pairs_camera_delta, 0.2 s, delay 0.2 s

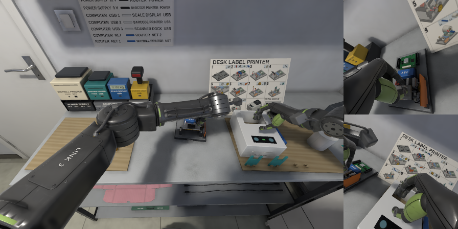R 350 31 559, -26 52 81, -8 -85 52, 29, tips 15 25 125, 23 69 125, 6 69 125, -10 40 66, -22 39 59. L 121 34 652, -1 70 72, 34 68 -65, 0, tips 16 -36 124, 17 -55 125, 7 -45 63, -11 -43 56, -22 -42 51. Base. Head 0 44. Camera 1381, 0 -72 -69

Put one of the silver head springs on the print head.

R: position x=+0 y=+0 z=+0 rotation rx=+0.0 ry=+0.1 rz=+0.0 thumb thumb_x=+0 thumb_y=+0 thumb_z=+0 index index_x=+0 index_y=+0 index_z=+0 middle middle_x=+0 middle_y=-1 middle_z=+0 ring ring_x=+0 ring_y=+0 ring_z=+0 little little_x=+0 little_y=+0 little_z=+0 | L: position x=+0 y=+6 z=+6 thumb thumb_x=+1 thumb_y=-10 thumb_z=-3 index index_x=+1 index_y=+11 index_z=-4 middle middle_x=+0 middle_y=+0 middle_z=+0 ring ring_x=+0 ring_y=+0 ring_z=+0 little little_x=+1 little_y=+0 little_z=+0 | base forward=+0 left=+0 turn_left=+0.0 | head pan=+0.2 tilt=+0.0
